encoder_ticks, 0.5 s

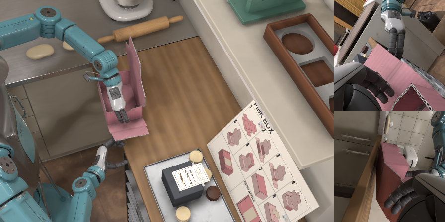R joints 38 59 -82 121 119 27 -127, 436 -132 956, 89 9 -46, 6 95 31, 49, tips 15 15 124, 21 79 125, 4 79 125. L joints 78 28 -84 93 86 -52 -36, 482 13 996, 20 -1 -98, 5 100 0, 50, tips 15 -14 124, 21 -80 125, 4 -79 126. Torso joints 380. Base. Camera 242 -851 2353, 25 50 -83, 93 -37 6
2477,2721,1120,3429,3406,2359,600,49,15,15,124,21,79,125,4,79,125,2937,2366,1088,3104,3029,1462,1634,50,15,-14,124,21,-80,125,4,-79,126,380,0,0,2048

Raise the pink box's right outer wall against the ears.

2476,2721,1120,3427,3404,2358,601,49,15,14,124,21,79,125,4,79,125,2971,2437,1123,3134,3107,1413,1582,42,15,-19,125,21,-75,125,4,-74,125,380,0,0,2048
